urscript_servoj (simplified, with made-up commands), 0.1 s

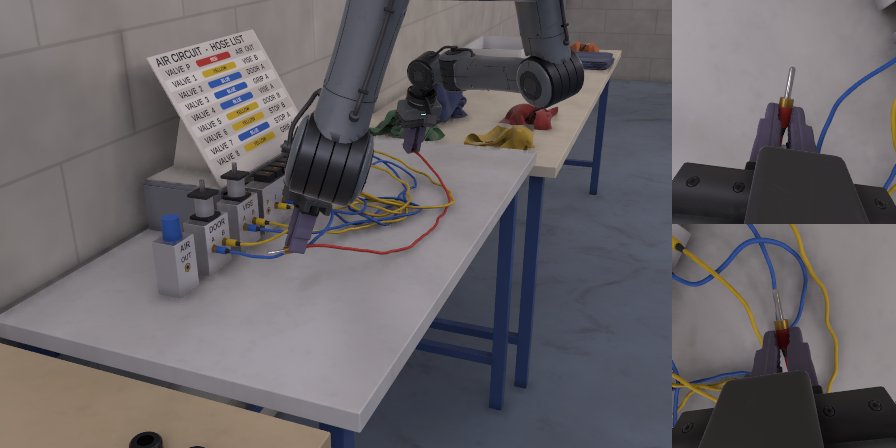R joints -18 2 38 103 -24 -68 35, 310 -524 114, 25 -25 -94, -71 -71 0, 13. L joints 11 21 -69 100 5 -93 108, 318 70 102, 24 24 -94, 71 -70 0, 13. Torso joints 694. Base. Camera -253 1106 625, 40 -83 -38, -91 -42 -3
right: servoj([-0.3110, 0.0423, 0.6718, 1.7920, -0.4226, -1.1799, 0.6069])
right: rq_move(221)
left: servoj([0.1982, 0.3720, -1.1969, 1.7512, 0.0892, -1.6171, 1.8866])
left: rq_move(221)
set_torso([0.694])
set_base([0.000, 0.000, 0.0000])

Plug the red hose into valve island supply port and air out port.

right: servoj([-0.3465, 0.0256, 0.5599, 1.8663, -0.4119, -1.2017, 0.5849])
right: rq_move(255)
left: servoj([0.1731, 0.4194, -1.1224, 1.7957, 0.0290, -1.5699, 1.7676])
left: rq_move(255)
